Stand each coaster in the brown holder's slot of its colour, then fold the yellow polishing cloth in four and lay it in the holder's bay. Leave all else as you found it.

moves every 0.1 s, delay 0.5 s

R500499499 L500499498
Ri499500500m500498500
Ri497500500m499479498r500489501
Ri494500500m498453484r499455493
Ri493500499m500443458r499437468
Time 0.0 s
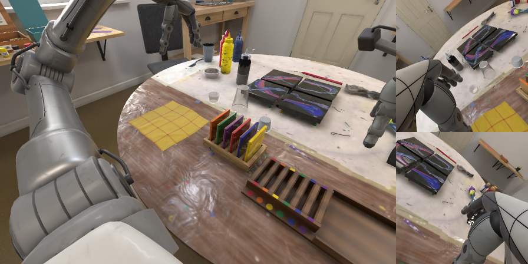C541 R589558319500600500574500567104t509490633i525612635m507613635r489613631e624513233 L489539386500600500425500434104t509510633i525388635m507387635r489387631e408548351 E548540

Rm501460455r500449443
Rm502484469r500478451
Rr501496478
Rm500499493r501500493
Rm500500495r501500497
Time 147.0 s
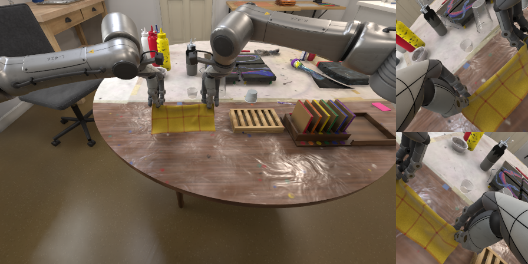C543 R508586375500598480483520596000t518547632i528558635m506558634r489555632e590531319 L464586376500598480479480404000t519448632i526437637m505442635r489447631e381544317 E505542

R501508509497500501500t503528485 L500507510497500500500t503475486
R501507509497500501500t503528485 L500507510497500500500t503475486
R500507509496500500500t503528485 L501506509497500501500t503475486
R501506509497500500500t503528485 L501506509497500501500t503475486
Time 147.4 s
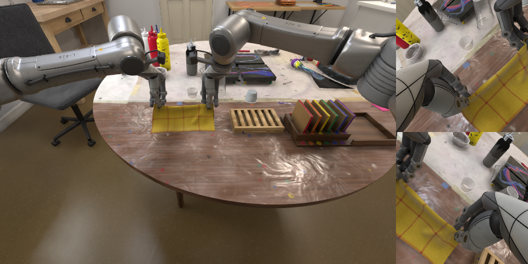C543 R508589379500597475482525595000t518547632i528558635m506558634r489555632e587534321 L464589380500597474479475405000t519448632i526437637m505442635r489447631e384545319 E505542

R501506509497500500500t503528485 L500505508497500500500t503475486
R501506509497500500500t503528485 L500506508497500500500t503475486
R500506508497500500500t503528485 L500506508497500500500t503475486
R501506507498500500500t503528485 L501506507497500500500t503475486
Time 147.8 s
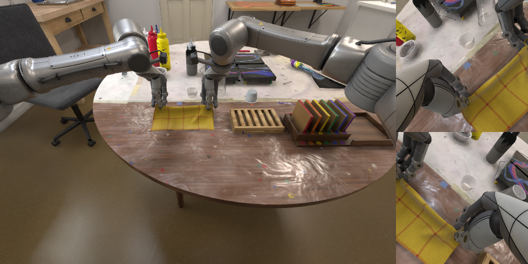C543 R508592383499595470482530594000t518547632i528558635m506558634r489555632e584537323 L464593384500595469479470407000t519448632i526437637m505442635r489447631e387547322 E505542

R501505506498500500500t503528485 L502504506498500500500t503475486
R502505505498500500500t503528485 L501503506499500501500t503475486
R502503505498500500500t503528485 L501503505499500501500t503475486
R501503504t503528485 L501503504499500500500t503475486
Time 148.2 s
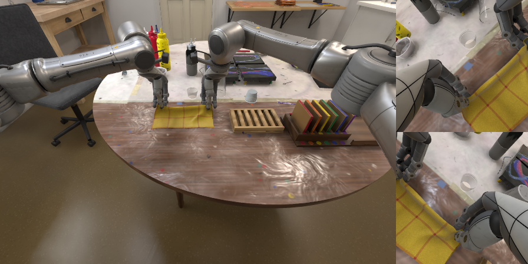C543 R508595387500593464482535592000t518547632i528558635m506558634r489555632e579540324 L464595388499594465479465409000t519448632i526437637m505442635r489447631e391548324 E505542

R500502503499500500500t503528485 L501502503499500500500t503475486
R501502502t503528485 L500501501t503475486
Rt503528485 L501500500499500500500t503475486
R501500499t503528485 Lt503475486
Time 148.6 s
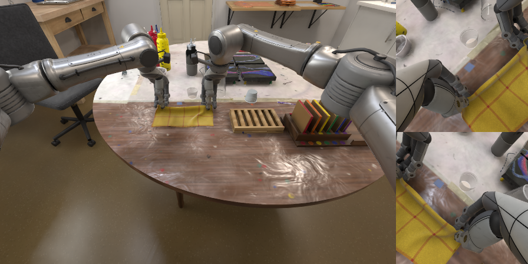C542 R509595392500592461483538591000t518547632i528558635m506558634r489555632e576540327 L466595393499592461479462410000t519448632i526437637m505442635r489447631e395547328 E505542

Rt503528485 Lt503475486
R501499499t503528485 Lt503475486
Rt503528485 L500499499t503475486
Rt503528485 Lt503475486
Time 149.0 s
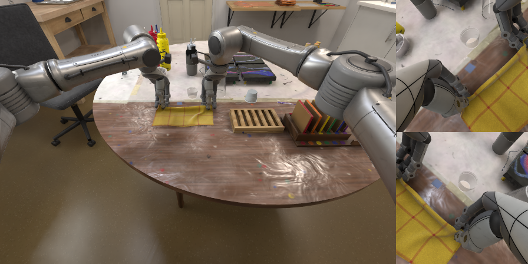C542 R509597393500591459483540590000t518547632i528558635m506558634r489555632e574541327 L466596394499592460479461411000t519448632i526437637m505442635r489447631e397547329 E505542

Rt503528485 Lt503475486
Rt503528485 Lt503475486
Rt503528485 Lt503475486
Rt503528485 Lt503475486
Rt503528485 Lt503475486
Rt503528485 Lt503475486
Rt503528485 Lt503475486
Rt503528485 Lt503475486
Rt503528485 Lt503475486
Rt503528485 Lt503475486
Rt503528485 Lt503475486
Rt503528485 Lt503475486
Rt503528485 Lt503475486
Rt503528485 Lt503475486
Rt503528485 Lt503475486
Rt503528485 Lt503475486
Rt503528485 Lt503475486
Rt503528485 Lt503475486
Rt503528485 Lt503475486
Rt503528485 Lt503475486
Rt503528485 Lt503475486
Rt503528485 Lt503475486
Rt503528485 Lt503475486
Rt503528485 Lt503475486
Rt503528485 Lt503475486
Rt503528485 Lt503475486
Rt502524488i494485493m500493497r500501500 Lt502479489i495521491m501508496r500499500
R500499499t500510496i495493497m500499499r499505500 Lt500494496i497512495m501502498r499494500
R500498499t499495501i498502500m500504501r500509500 Lt498510502i499502498m501496500r500491500
Rt498490502i498505500m500506501r500508500 Lt497514502i500499498m500494500r500491500
Rt498489502i499505500r500505500 Lt497516503m501493501r500494500
Ri499504501 Lt498509501m500496500
Rt500498500 Lt500502501i500499501m500499500
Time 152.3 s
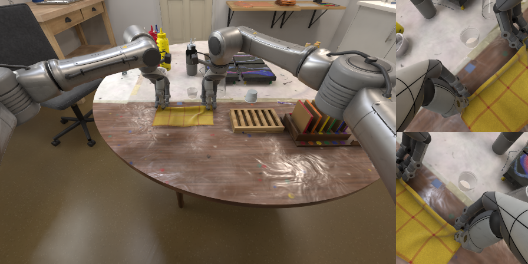C542 R509597393500591460483540590000t518547632i528558635m506558634r489555632e574541327 L466596394499591459479460411000t519448632i525437637m506442635r489447631e397548329 E505542

Rr500501500 Lt500500501i500499501m500499500r500498500
Rt499497500i500503500m500504500r500505500 Lt500503500i500496500m500496500r500495500
R500499499t500498500i500502500m500502500r500503500 L500498500t500501500i500498500m500498500r500497500
R500498500t499497500i500503500m500503500r500503500 Lt500502499i500498500m500498500r500498500
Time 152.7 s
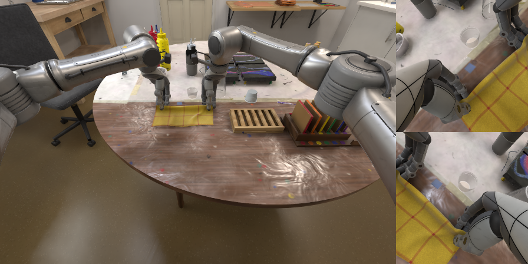C542 R509596393500591460483540590009t517539634i525563635m507564635r489564632e574541327 L466596394499591459479460411009t517461634i525437635m506437635r489437631e397548329 E505542

R500497500t499495500i500505500m500505500r500505500 L501497500t499504500i500496500m500496500r500496500
R501497501t499492500i500508500m500509500r500508500 L501497501t499508500i500492500m500493500r500492500
R501497501t499493500m500507500 L501497502t499507500i500492500m500493500
R501497502 L501497503
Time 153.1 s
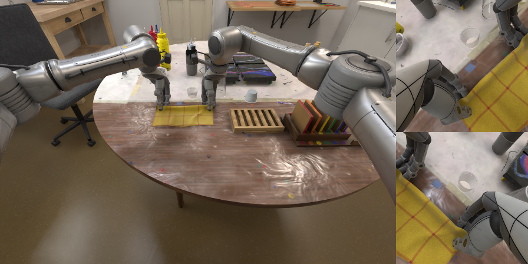C542 R509596393500591460483540590016t516535634i525566636m507567635r489567632e574541327 L466596394499591459479460411016t516466635i525434635m506433635r489433631e397548329 E505542

R501497502e494502501 L501496502e505496502
R501496502e493500501 L500495501r500499500
R501496501 L500493500
R500495499 L500491500
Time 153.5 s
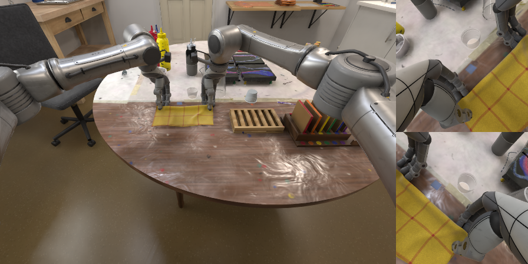C542 R509596394500591460483540590029t515528634i525573636m507574635r489574632e573541327 L466595395499591459479460411028t515471634i525427635m506427635r489426631e398547329 E505542

R500495499 L501487500
R501494499 L499483499
R501493499 L497480498
R501492499 L490479497502499500500
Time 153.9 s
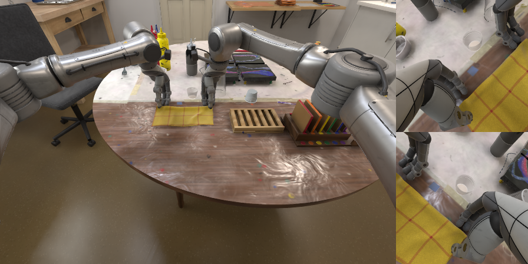C542 R509594395500591460483540590034t515526634i525575636m507576635r489576632e572540327 L466594396499591459479460411034t515474634i525424635m507424635r489424631e399546329 E505542

R501491499 L482481494504498500500
R500490498501502500500 L474484491506498501500
R499490496502505499500 L471488488506498501500
R500490495504508498500 L470490486506498500500e471495480
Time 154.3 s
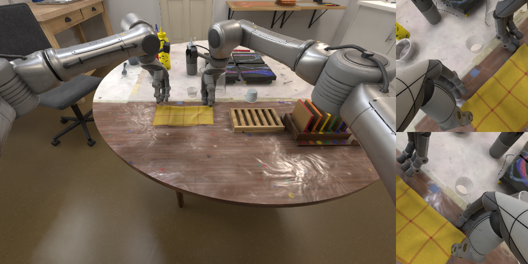C542 R509592396500591460482540590034t515526634i525575636m507576635r489576632e571539327 L465588396499591459479460411034t515474634i525424635m507424635r489424631e399543329 E505542

R499489496505510498500 L472490486506499500500e472494479
R498489495505510498500 L472490486506499501500
R498491494505511498500 L472490486506498501500
R497492493506511498500t500499500i500501500m500501500r500501500 L471490486506498500500
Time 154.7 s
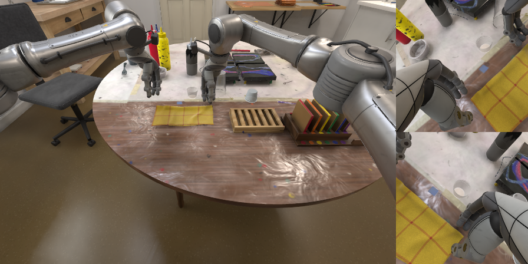C542 R509589395499592461484539591034t515526634i525575636m507576635r489576632e571537327 L457581394499594466481466408034t515474634i525424635m507424635r489424631e392540325 E505542

R496492492506510498500t500501500i500500499m500499500r500500499 L471489486506498500500
R496493492505510497500t500498500i500502500m500501500r500502500 L471489485506498500500
R497493492505511497500t500499500i500501500r500501500 L471490485506498500500
R496494491505511498500t500498500i500502500m500502500r500502500 L471490485506498501500
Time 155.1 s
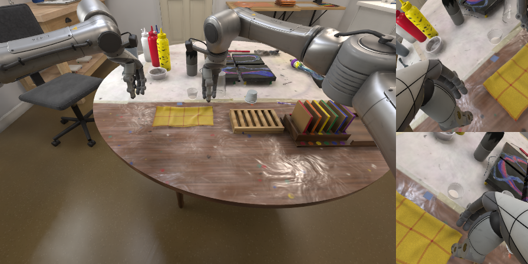C543 R507589393497594467498533594034t514526634i525575636m507576635r489576632e572535325 L444581387500597474484475405034t515474634i525424635m507424635r489424631e379541314 E505542

R497495490505510498500m500501500r500501500 L473492484506498501500
R497495490505510497500t500498500i500502500m500502500r500502500 L473491484507498500500
R496495490506510497500t500499500i500501500m500501500r500501500 L471491484506498500500
R495495490506510498500t500498500i500502500m500502500r500502500 L471491484505498500500
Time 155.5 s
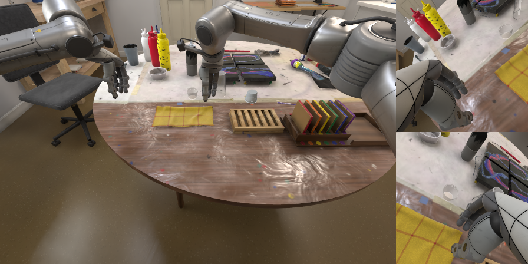C543 R505586391496597476514525596035t514525634i525576635m507576635r489577631e573530324 L431577382500599484486484402034t515474634i525424635m507424635r489424631e368539303 E505542

R496495491505511498500t500499500i500501500m500501500r500501500 L473490485505499501500
R496495491505511497500t500498500i500501500m500501500r500501500 L475490486504499501500
R495495491505510497500t500499500 L475490487
R495496492504508498500t500499500i500501500m500501500r500501500 L477492489
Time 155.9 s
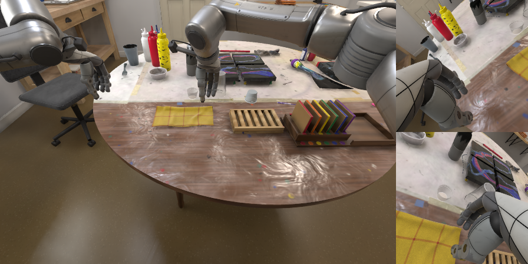C543 R503584387496599484530516594039t514523634i525578635m507578635r489579631e572525323 L419574376500600494490494401034t515474634i525424635m507424635r489424631e359536289 E505542

R497496493503507498500 L479493490
R498496495503507498500t500499500i500501500m500501500r500501500 L483495491
R498496495503506499500 L486496491
R498497495502504499500 L489496493
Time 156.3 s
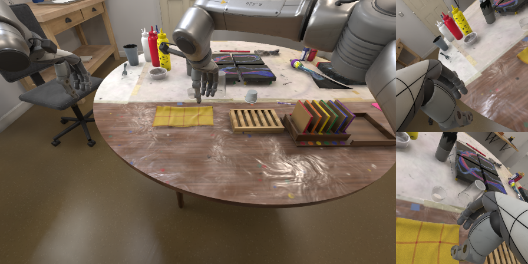C543 R501583384497600493545508589042t514522634i525579635m507580635r488580631e568521322 L407570371500600500491500400034t515474634i525424635m507424635r489424631e353531275 E505542

R500499496501503499500 L493496495
L496497497
hold
hold
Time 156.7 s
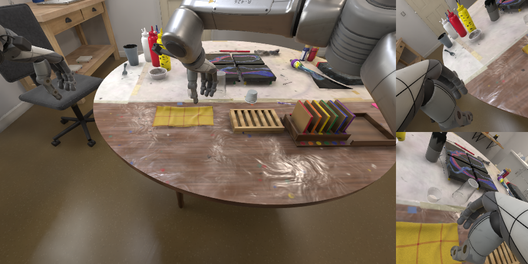C543 R500581382499600498554502584043t514521634i525580635m507581635r488581631e564518322 L399568367500600500491500400034t515474634i525424635m507424635r489424631e351527266 E505542

R500499499501500500500
R500499498501501500500t500499500
R499500498500502500500i500501500m500501500r500501500
R499501499500504500500
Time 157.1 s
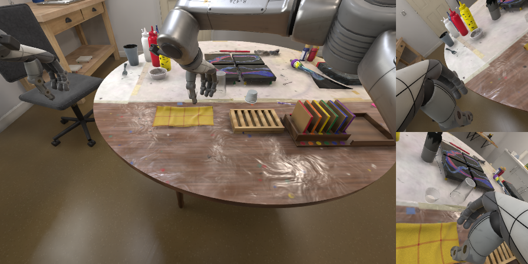C543 R499581382500600500557500582044t514521634i525581635m507581635r488581631e562517322 L396567366500600500491500400034t515474634i525424635m507424635r489424631e351526262 E505542

R499501499500506500500t500499500
R497501499500507500500
R495502500500508500500t500499500i500501500m500501500r500501500
R495503500500510500500
R494504500500511500500t500499500i500501500m500501500r500501500
